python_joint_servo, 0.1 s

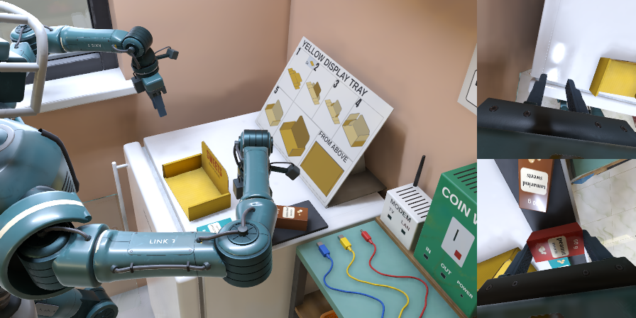R joints 95 42 -96 96 -86 87 -107, 488 -195 67, 0 -1 -100, -34 -94 1, 84. L joints 102 53 -92 104 -88 88 -139, 484 238 137, 17 -4 -98, -17 -98 1, 35. Torso joints 343. Base. Camera -17 -833 893, 46 63 -63, 81 -58 1
right.servo_j([1.664, 0.734, -1.678, 1.669, -1.507, 1.525, -1.870])
right.gripper.move(0.084)
left.servo_j([1.781, 0.932, -1.608, 1.823, -1.529, 1.530, -2.422])
left.gripper.move(0.035)
torso.move(0.343)
base.move(0.000, 0.000, 0.000)

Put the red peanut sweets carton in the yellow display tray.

right.servo_j([1.691, 0.732, -1.660, 1.663, -1.483, 1.560, -1.874])
right.gripper.move(0.080)
